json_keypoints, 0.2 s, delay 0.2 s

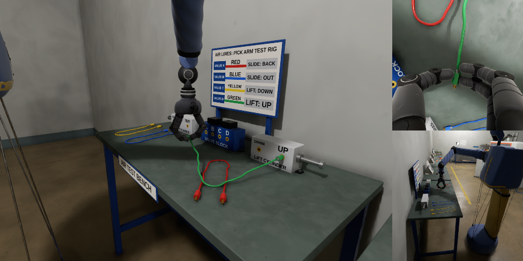R 711 -323 71, 1 1 -100, -95 30 0, 9, tips 0 -19 159, 15 12 160, -15 14 160. Base. Camera 201 -1026 336, 60 76 -25, 79 -62 0
{"arm": {"points": [710.0, -324.0, 190.5, 724.6, -327.2, 70.6, 696.7, -318.4, 70.5], "thumb": [0.0, -18.8, 158.8], "index": [15.2, 12.3, 160.2], "middle": [-15.2, 13.8, 160.2]}, "base": [0.0, 0.0, 0.000]}

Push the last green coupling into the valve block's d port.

{"arm": {"points": [751.1, -342.9, 217.8, 757.5, -350.6, 97.8, 744.3, -335.5, 97.8], "thumb": [0.0, -15.3, 157.3], "index": [15.2, 9.8, 158.7], "middle": [-15.2, 10.5, 158.5]}, "base": [0.1, 0.0, 0.000]}
